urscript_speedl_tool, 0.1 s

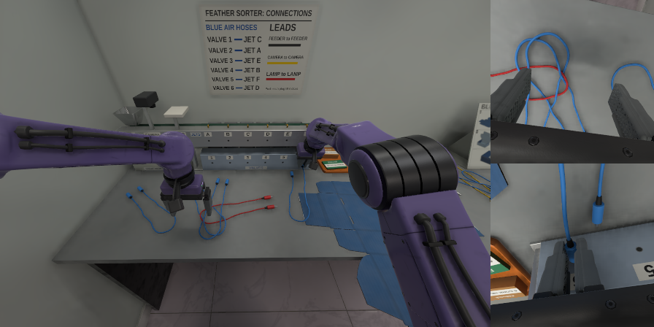R 251 444 567, 0 93 37, -100 0 0, 12. L -158 405 296, 0 100 0, -100 0 -1, 94. Base. Head 0 38. Camera 504, 0 62 79, 100 0 0

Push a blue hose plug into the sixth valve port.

speedl(in_tool([-0.003, -0.010, 0.001, 0.00, 0.00, 0.00]), a=5) # right
rq_move(255) # right
speedl(in_tool([0.000, 0.000, 0.000, 0.00, 0.00, 0.00]), a=5) # left
rq_move(0) # left
set_base([0.000, 0.000, 0.00])
set_head([0.00, 0.00])
